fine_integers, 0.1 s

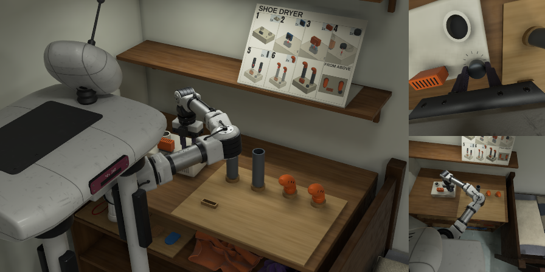R 755 86 928, 0 -3 -100, 3 -100 3, 37. Base. Camera -778 -937 2064, 73 46 -51, 51 -86 -3
75526,8584,92821,31157,476,-32,3658,0,0,0

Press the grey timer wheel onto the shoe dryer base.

75754,9030,92612,31144,643,32,0,1,-5,0
